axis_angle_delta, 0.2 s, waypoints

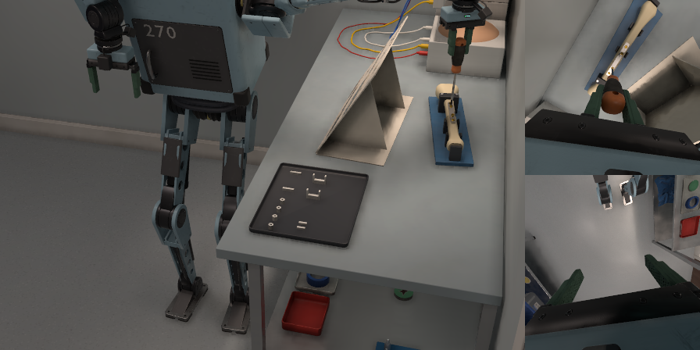R 278 -111 203, 0 0 -100, 0 100 0, 110. L -111 739 243, -1 0 -100, 48 -88 0, 31. Base. Camera 1792 782 1060, -79 -26 -55, -29 96 -2

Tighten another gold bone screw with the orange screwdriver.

right position: 0.0 0.0 0.0
left position: 0.1 -0.1 0.0; rotation: 0.00 0.00 1.00 27.5; gripper: 2.2
base: 0.0 0.0 0.0
